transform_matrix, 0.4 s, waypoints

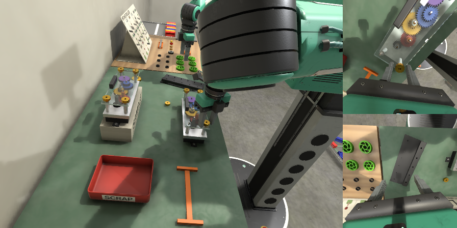R 431 -367 155, 0 0 -100, -21 98 0, 80. L 356 111 100, 0 0 -100, -89 -45 0, 36. Base. Camera 519 657 552, -5 -79 -62, -99 -2 10
right matrix: -0.978 -0.210 0.003 0.431 -0.210 0.978 0.004 -0.367 -0.003 0.003 -1.000 0.155; gripper: 0.080
left matrix: 0.451 -0.893 0.000 0.356 -0.893 -0.451 0.004 0.111 -0.004 -0.002 -1.000 0.100; gripper: 0.036
base: 0.000 0.000 0.000

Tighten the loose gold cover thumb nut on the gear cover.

right matrix: -0.978 -0.210 0.003 0.431 -0.210 0.978 0.003 -0.366 -0.003 0.002 -1.000 0.156
left matrix: 0.965 -0.263 0.001 0.356 -0.263 -0.965 -0.001 0.111 0.002 0.000 -1.000 0.100
base: 0.000 0.000 -0.001
